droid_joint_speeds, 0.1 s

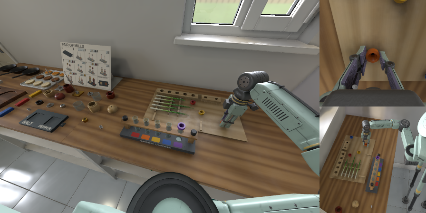R joints 79 97 -82 103 99 -96 -65, 665 -224 33, 0 0 -100, 100 0 0, 30. Torso joints 618. Base. Camera 235 20 500, 68 18 -71, 25 -97 0

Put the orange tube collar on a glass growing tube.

[-0.06, 0.15, 0.26, -0.04, 0.21, -0.22, 0.08, 0.79, -0.002, 0.000, 0.000, 0.00]
